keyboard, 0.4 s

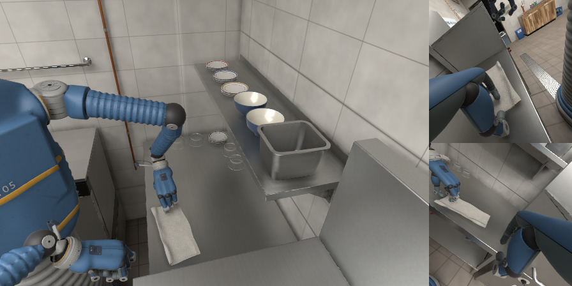R -362 948 522, 0 100 0, 95 0 32, 13, tips 29 48 176, 31 103 179, 11 70 119, -19 65 107. L -270 1143 1002, 4 99 -10, -40 11 91, 22, tips 29 -42 176, 31 -109 179, 11 -70 120, -18 -65 107. Camera 2003, 0 58 82, 100 0 0

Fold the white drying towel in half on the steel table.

L> f3 s1
